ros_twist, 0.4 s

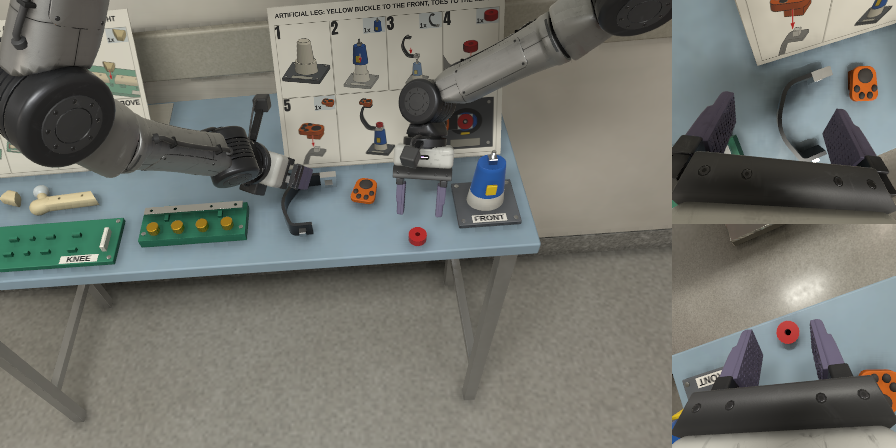R 72 22 874, -64 10 -76, 15 99 0, 52. L 154 263 894, 56 -27 -79, -43 -90 0, 94. Camera -539 96 1637, 61 7 -79, 1 -100 -8

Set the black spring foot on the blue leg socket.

right_twist: {linear: {x: -0.027, y: 0.005, z: -0.051}, angular: {x: -0.02, y: -0.01, z: 0.03}}
right_gripper: {position: 0.052}
left_twist: {linear: {x: 0.015, y: -0.011, z: -0.068}, angular: {x: 0.00, y: 0.00, z: 0.00}}
left_gripper: {position: 0.054}
